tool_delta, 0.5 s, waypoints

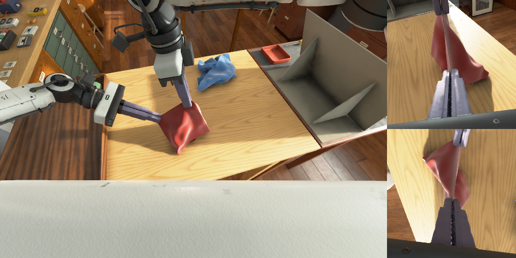R -19 332 285, 19 98 -3, 1 3 100, 3. L -125 413 284, 87 49 -3, -1 -3 -100, 2. Base. Head 0 60. Camera 509, 0 87 50, 100 0 0

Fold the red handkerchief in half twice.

R497509502501504501497 L501491500500494500498 B500500500
